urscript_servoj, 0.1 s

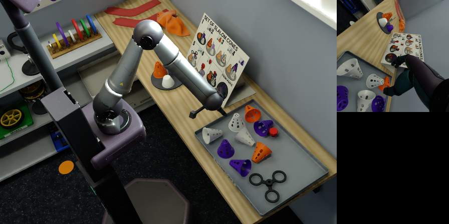R joints 26 38 -18 110 -107 -57 6, 471 -176 191, 39 -13 -91, 33 94 0, 74, tips 15 2 125, 24 91 126, 6 91 125, -10 40 66, -21 39 60. Torso joints 783. Base. Camera -191 -992 1434, 29 58 -76, 79 -60 -16
servoj([0.4559, 0.6650, -0.3085, 1.9184, -1.8675, -1.0028, 0.0964])
rq_move(58)
set_thumb([0.015, 0.002, 0.125])
set_index([0.024, 0.091, 0.126])
set_middle([0.006, 0.091, 0.125])
set_ring([-0.010, 0.040, 0.066])
set_little([-0.021, 0.039, 0.060])
set_torso([0.783])
set_base([0.000, 0.000, 0.0000])

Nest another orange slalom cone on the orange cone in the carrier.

servoj([0.5659, 0.7811, -0.3351, 1.7479, -1.9685, -1.1558, 0.0048])
set_thumb([0.015, 0.002, 0.124])
